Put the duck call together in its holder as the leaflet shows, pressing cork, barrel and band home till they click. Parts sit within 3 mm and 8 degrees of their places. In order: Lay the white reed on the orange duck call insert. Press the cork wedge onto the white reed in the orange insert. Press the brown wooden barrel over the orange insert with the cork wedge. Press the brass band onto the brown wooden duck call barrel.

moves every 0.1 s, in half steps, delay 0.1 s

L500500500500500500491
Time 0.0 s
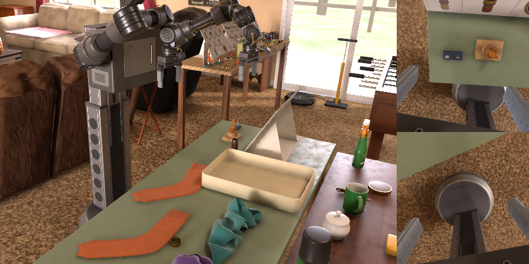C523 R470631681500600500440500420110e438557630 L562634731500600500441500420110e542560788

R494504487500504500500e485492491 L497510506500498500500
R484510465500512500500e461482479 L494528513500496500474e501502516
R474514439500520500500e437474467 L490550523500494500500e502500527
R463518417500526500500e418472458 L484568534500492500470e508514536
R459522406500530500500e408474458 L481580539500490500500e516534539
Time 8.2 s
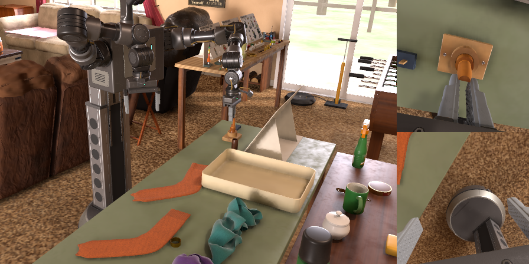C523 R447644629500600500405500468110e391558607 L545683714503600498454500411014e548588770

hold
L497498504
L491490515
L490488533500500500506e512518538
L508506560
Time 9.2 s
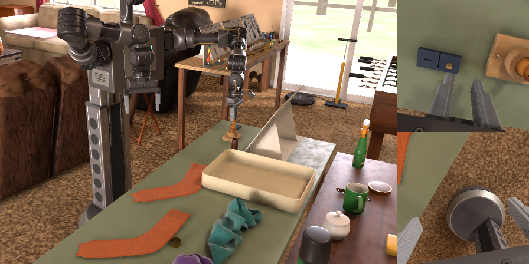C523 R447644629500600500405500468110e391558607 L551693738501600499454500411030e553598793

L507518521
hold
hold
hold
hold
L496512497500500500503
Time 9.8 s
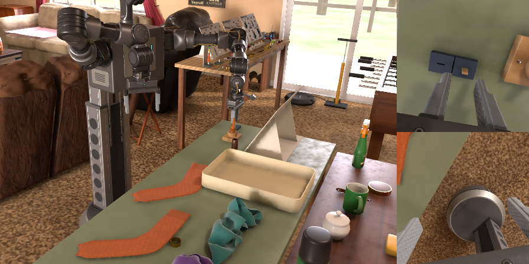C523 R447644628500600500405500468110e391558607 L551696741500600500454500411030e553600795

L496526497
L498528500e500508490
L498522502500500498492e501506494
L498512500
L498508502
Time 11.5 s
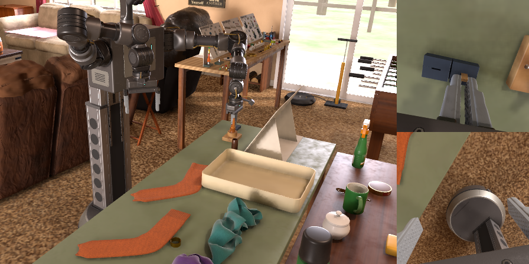C523 R447644628500600500405500468110e391558607 L551702740501600500454500411007e553602794

L494440485491500503500
L489440468483500503500
L482444450475502504500
L474454435469502505500
L472466424466502507500e499500516
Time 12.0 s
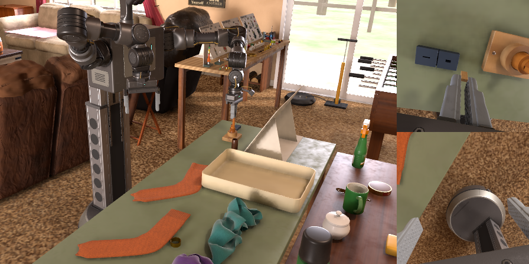C523 R447644629500600500405500468110e391558607 L547686732498599485453486413007e553596799

L476478423471502505500e500508498
L481488432477502504500e500512486
L486498447485500504500
L493502470
hold
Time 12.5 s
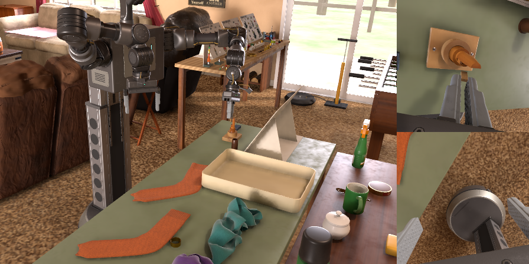C523 R447644628500600500405500468110e391558607 L542682715494594466453467418007e553599796

L500498500498500500500
hold
L500500500
L508502499499502504500
L516504499499502506500
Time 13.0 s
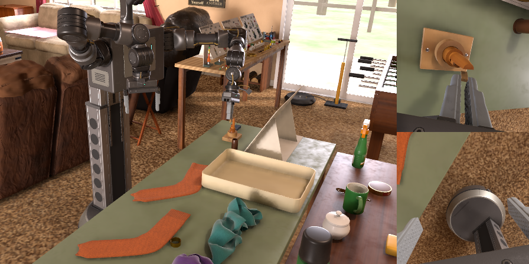C523 R447644629500600500405500468110e391558607 L542682714494593465453466418007e553599797

L514506498
L506506499
L502506502
L501504504
L503502507
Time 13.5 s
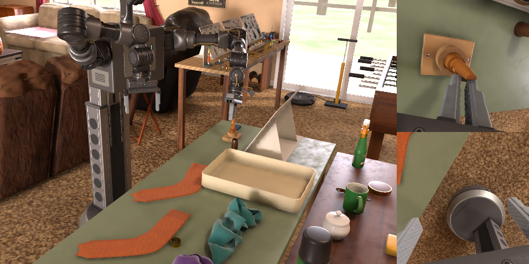C523 R447644628500600500405500468110e391558607 L545684714491593465454465419007e553600797

L503502507
hold
hold
L498502498509500495500
L497504495517498493500
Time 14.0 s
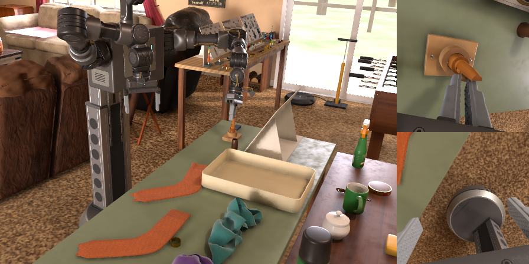C523 R447644629500600500405500468110e391558607 L545684715492593465454466418007e553600796

L497506493528498492500
L497510493535498496500
L497514495539498496500
L495518495535498496500
L496522497522498500500
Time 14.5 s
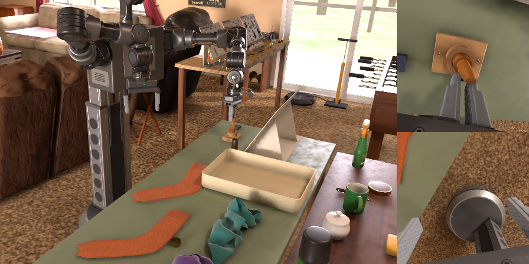C523 R447643629501600500405500468110e391558607 L544685714498600492454493412007e550594773

L498524500
L500522502502500502505
hold
L500500500
Le498492498
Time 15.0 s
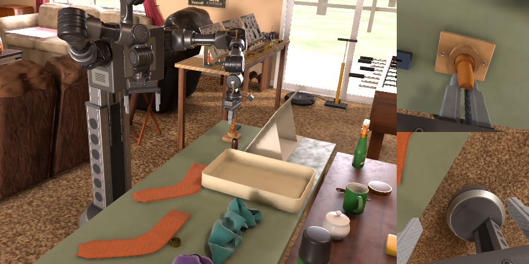C523 R447644629500600500405500468110e391558607 L544688714498600499454498411007e549595770

hold
hold
hold
hold
hold
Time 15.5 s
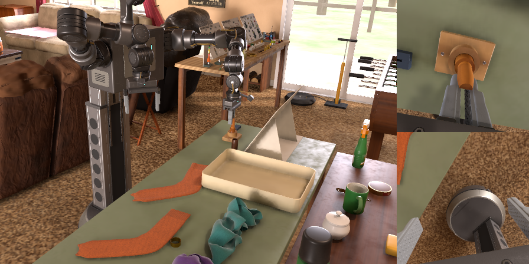C523 R447644628500600500405500468110e391558607 L544688714498600499454499411007e549594770

L500490500
L500482500
L500484500
hold
hold
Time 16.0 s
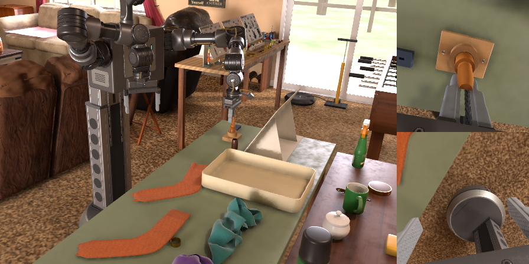C523 R447644628500600500405500468110e391558607 L544685714498600499454499411007e549593770

hold
L500510500
L500516500500500500514
L500512500500500500508
hold
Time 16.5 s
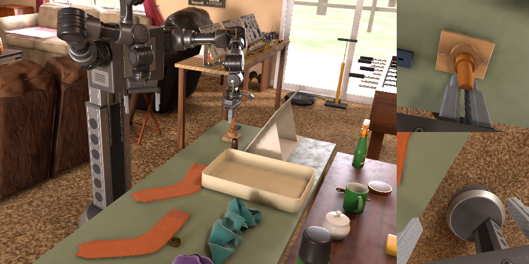C523 R447644628500600500405500468110e391558607 L544687714498600499454499411014e549594770

hold
L498498502
L489484506
L480466509500500500507
L480444499500502500500
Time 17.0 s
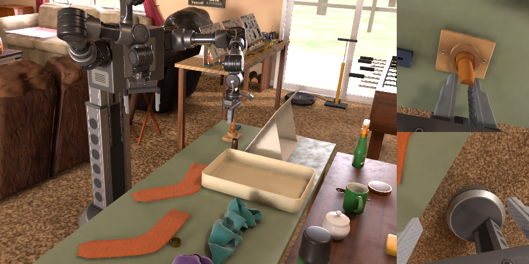C523 R447644628500600500405500468110e391558607 L542685714498600499454498411015e549592771

L487432480500506500534
L499448443500510498500
L508478414503514496523e469478416
L513498397502518498500
L515508397500518498506
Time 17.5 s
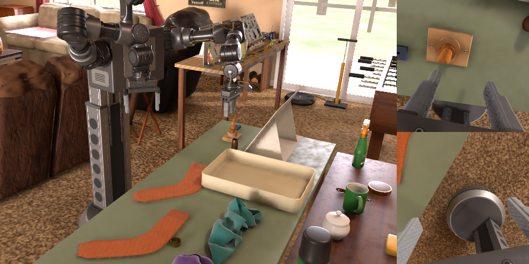C523 R447643629500600500405500468110e391558607 L541673701500600500446500416058e543585756

L513512399498518500500
L512516403498518500506
L513526407500516498500
L512536413500516498500
L508542439
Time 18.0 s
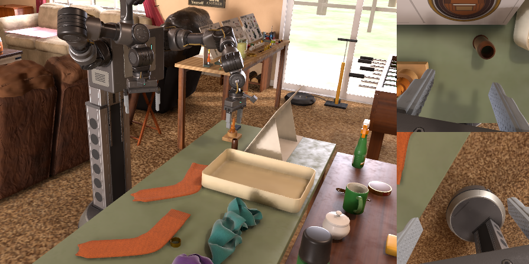C523 R447643629500600500405500468110e391558607 L545678675499600500434500425070e525593728

L505542470498504498500
L505528495
hold
L502502502
hold
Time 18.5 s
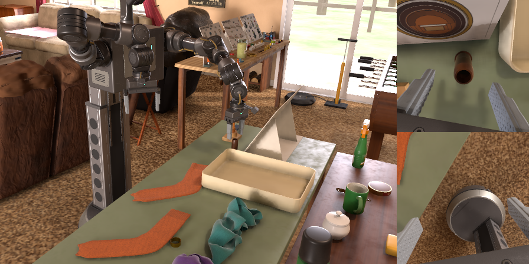C523 R447643629500600500405500468110e391558607 L546685669500600499431500428070e521599724

hold
hold
L502520500500498500492
L502542498500498500480
L501552496
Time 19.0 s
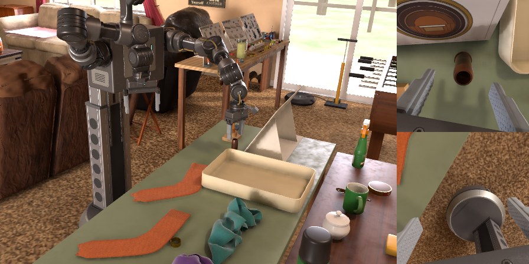C523 R447644629500600500405500468110e391558607 L546688668500600500432500427057e520602723

L501548494502500500493e478534484
L501536496e482524487
L500518500e493514495
Le500504502
hold
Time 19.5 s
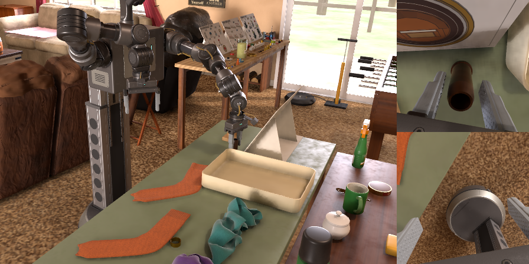C523 R447643628501600500405501468110e391558607 L546697668500600501432500427044e517608720

hold
L500500498500500500460
L500500498500500500460
L498500500500500500460
L500500502500500500470
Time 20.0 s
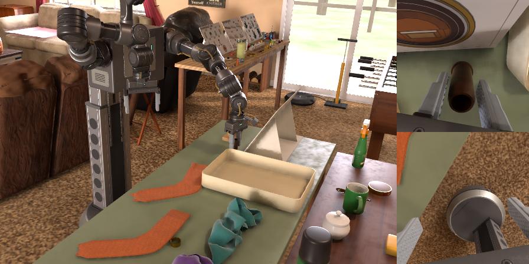C523 R447644628500600500405500468110e391558607 L546698667500600501432500427030e516608720

hold
hold
hold
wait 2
L498476500
L498448500
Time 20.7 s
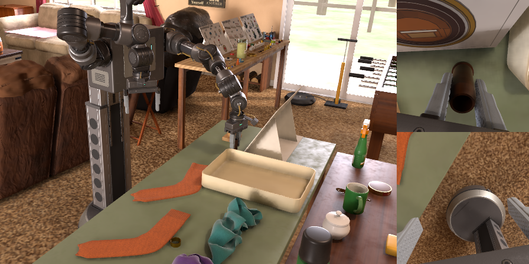C523 R447644628500600500405500468110e391558607 L546696668500600501432500427028e517607720

L501422504
L500404512
L500400526
L499406544
L501424567e557428582
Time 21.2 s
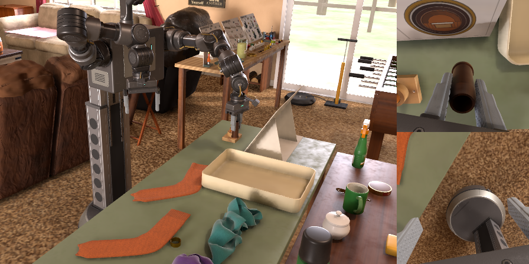C523 R447644628500600500405501468110e391558607 L546672673501600500432501427028e525588729

L502444587e559430597
L499464601e557442607
L497478605e553466608
L499490603e546482603
L501498602e538488600
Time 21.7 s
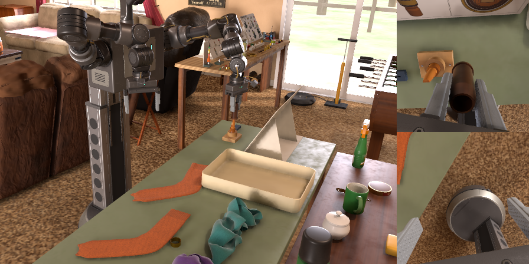C523 R447644629500600500405500468110e391558607 L546662696501600500432500427028e538576751

L500502583e527494580
L498504561e519500558
L499504532e509500530
hold
hold
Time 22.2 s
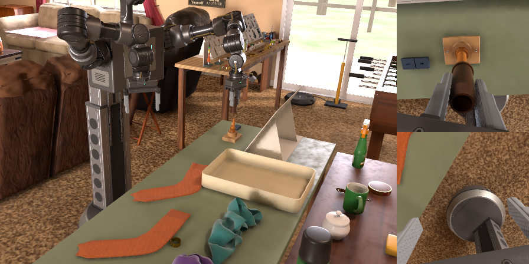C523 R447643629500600500405500468110e391558607 L546663712500600500432500427028e545575770

L498500500500500500500
L500500502
L500502502
L499514504500500502500
L497526504501500504500
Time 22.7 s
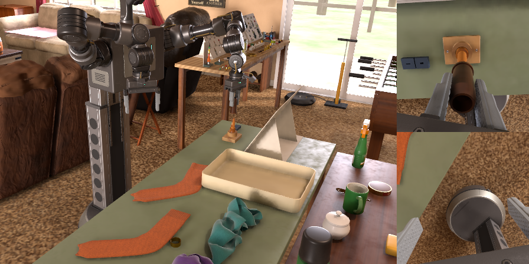C523 R447644629500600500405500468110e391558607 L546664712499600500432500427028e545575770

L497530504
L498530502
L498528502
L498526502
L497532504
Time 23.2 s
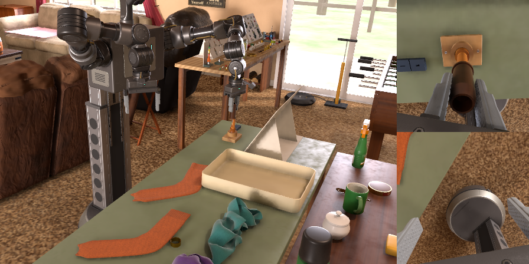C523 R447643629500600500405500468110e391558607 L546670713498600501432499427028e547580769

L500546502
L504550501
L504532499
L500524500
L500520500
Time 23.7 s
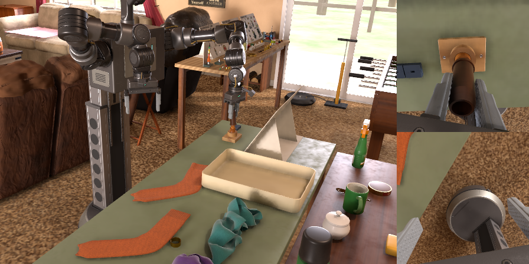C523 R447644628500600500405500468110e391558607 L546679713498600501432499427027e548586768

L502528498e501510496
L507532497e501512496
L507528497
L505522497
hold
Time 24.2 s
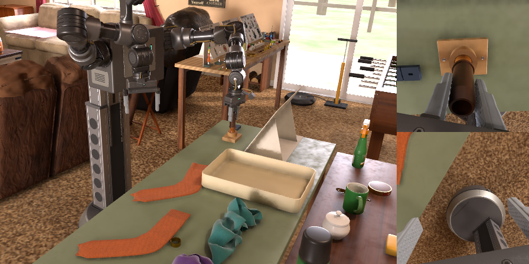C523 R447644628500600500405500468110e391558607 L546683713498600502432500427028e547587767

hold
hold
hold
L500520502
L497528504
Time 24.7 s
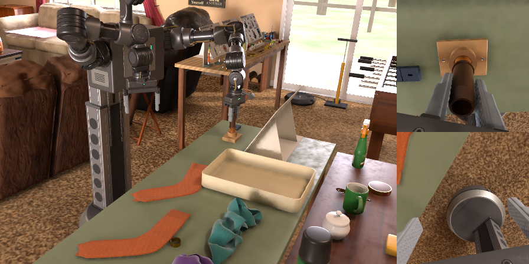C523 R447643629501600500405501468110e391558607 L546683713498600501432500427027e548588767

L497526504
L497524504
hold
hold
L498504502
L498488502
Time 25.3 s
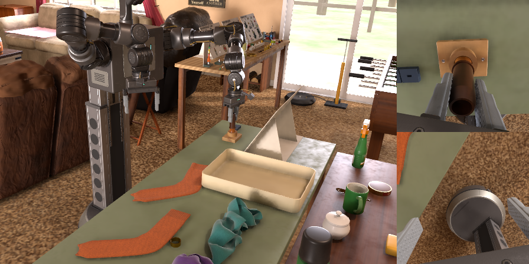C523 R447644629501600500405501468110e391558607 L546684713499600501432500427027e548588768

L498484502
R498498502
hold
hold
hold
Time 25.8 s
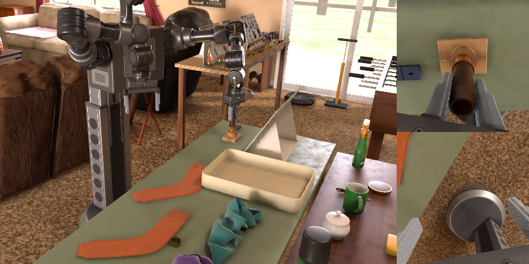C523 R447643629501600500405500468110e391558607 L546682713499600501432500427027e548587768

R498502498500502500497 L500502500502500502500
R486510486500510500507 L502506498507500507500
R470520471500518500505 L505510495510500512518
R453530454500526500500 L503510494509500510500
R442538444500532500490 L500500498
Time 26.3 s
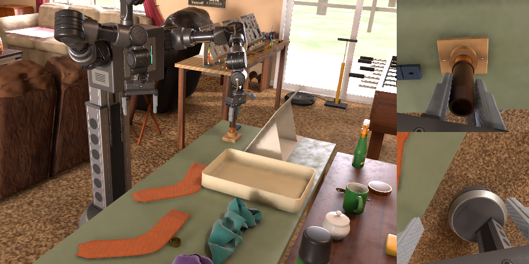C523 R444646626500600500403500475107e388561606 L547683713494600505432499427027e547588765

R439538441500536500500 L498476500
R439536441500536500496 L499452506500500500504
R437536439500536502500e433540491 L494434521498504500500e499450528
R437538437500536502496e434536495 L487430542498508498504
R439534439498536500500 L479442567496512497500
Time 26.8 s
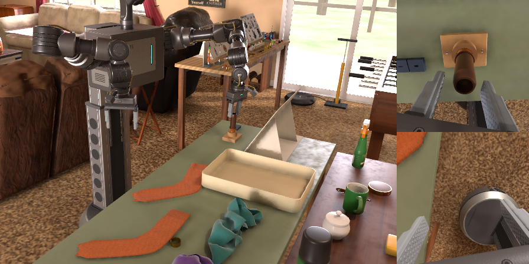C523 R426657608500600501401500510089e366575601 L546673715493600506430499428051e547579770

R439530439498536500497 L473458587496516497504
R441526442498536500500 L472470593495518495500e504470598
R441526440498536502497 L472472597495518495503e494460598
R441526438498536502500 L470472596497518495500e490464600
R439524439500536500497 L471472592496516497500e488480599
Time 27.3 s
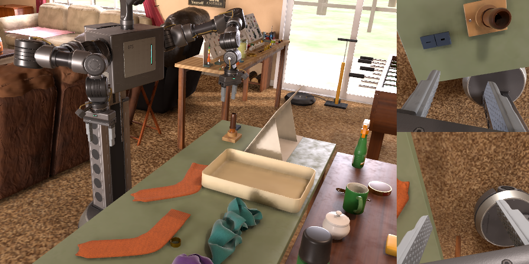C523 R410665591500600501410500543083e350586602 L539662739498600502420499440058e547570797

R439524439500536500500 L477478575498514498500e488488583
R441522442498536502497e468520509 L485484554498510498500e489494555
R441522438498536502500e470516509 L493492527
R441522438498536500500e476518508 L499498508500502500505
R441522438498536500500
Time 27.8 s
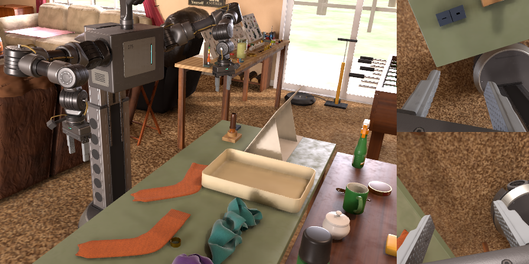C523 R393672575500600501430500571077e341592604 L535657754500600499415500447058e545569811

R441520438498536500495
R441518438500534502500 L500500500500500500497
R443520440500534502500
R454516448498530500500
R464512460498522500500
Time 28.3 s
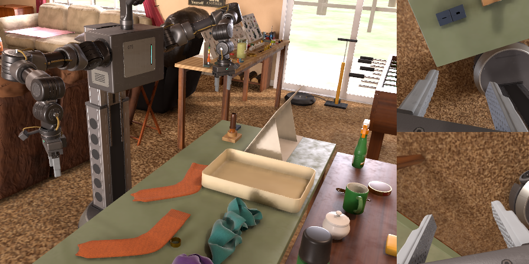C523 R376678559500600501457499590072e340596605 L535658754500600499415500448060e545569811

R481506479
R495500493498502502503
hold
hold
R502500500500500500496
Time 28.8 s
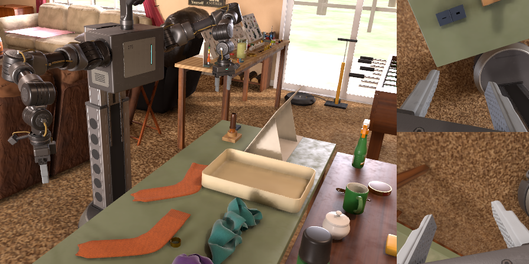C523 R373679555500600500463500593075e341596604 L535658754500600499415500448060e545569811

R500500500
hold
hold
hold
B503500502
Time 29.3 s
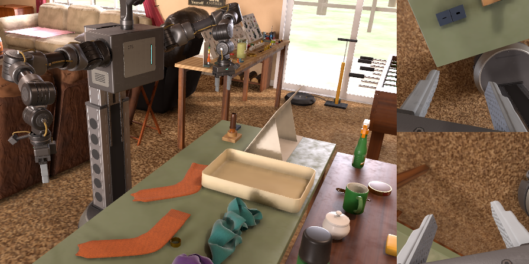C523 R373679555500600500463500593070e341596604 L535658754500600499415500448060e545569811

B512500509
B524500520
R509502497 L507504497 B536501529
R513502496 B547502537
B555502542
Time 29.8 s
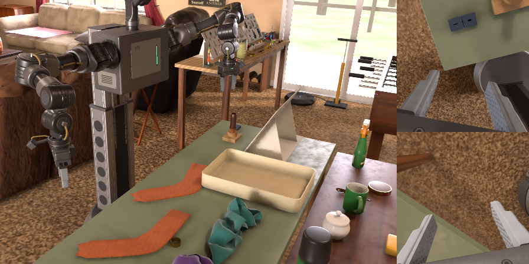C523 R402679545500600500455500589070e367596590 L546657756501600499420500441060e552569814

B559502545
B563503549
L500500502 B562503549
R502498502 B559503546
B552502540
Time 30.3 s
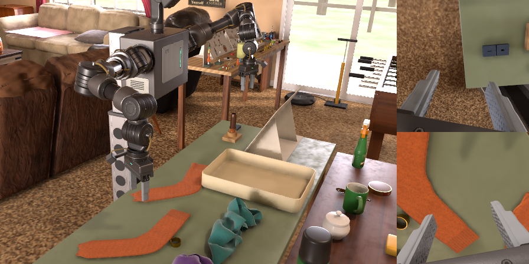C523 R469679530500600500440499580070e425595569 L573658764500600500432500427060e567569822

B544502533
B533501525
R492498501 B521501516
R490498500 L494496499500500500500
hold
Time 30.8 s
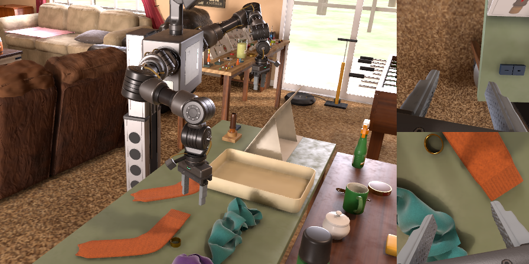C523 R501679528499600500433499575070e453595563 L584658769500600500438500422060e574569827

hold
hold
hold
hold
hold
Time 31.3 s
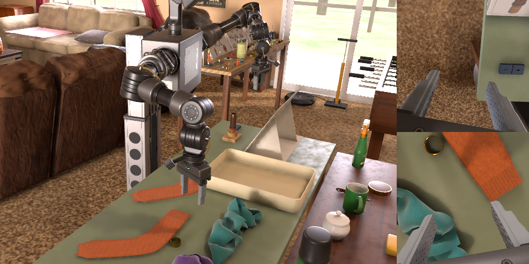C523 R500679528500600500434500575070e453596563 L584658769500600500438500422060e574569826

hold
hold
hold
R493502483500510500500
R485502465500520500500
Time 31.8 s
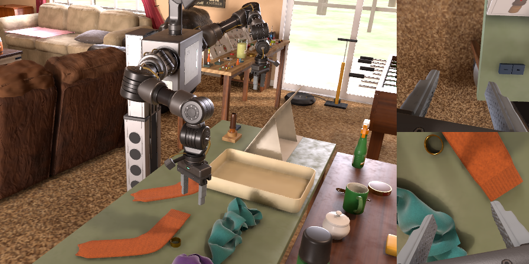C523 R499679527500600500434500575070e453596563 L584658769500600500438500422060e573569826

R478504452500528500500
R474506447500532500500
R475506445500534500500e531512497
R479508446498534500500
R477516454498534502500
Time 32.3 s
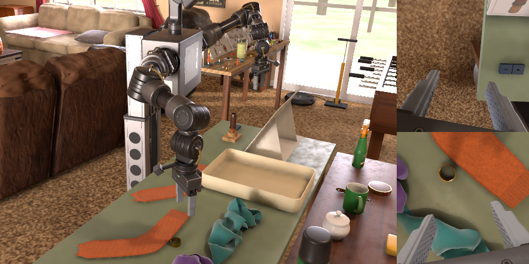C523 R492681512500600501461499592070e461597562 L584657769500600500438500422060e574568826

R481520458498530500500
R484534465500522500500
R486546471500512500500
R493550483
R497544493
